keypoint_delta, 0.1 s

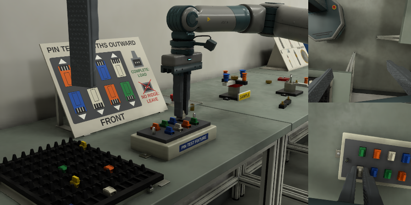R 77 276 993, 0 100 0, -67 0 -74, 14. L -101 59 285, 0 100 0, -46 0 -89, 128. Base. Camera 344, 0 24 97, 100 0 0

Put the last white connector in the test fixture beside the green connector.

R500512501496500494504499503 L500500500500500500500500500 B500500500
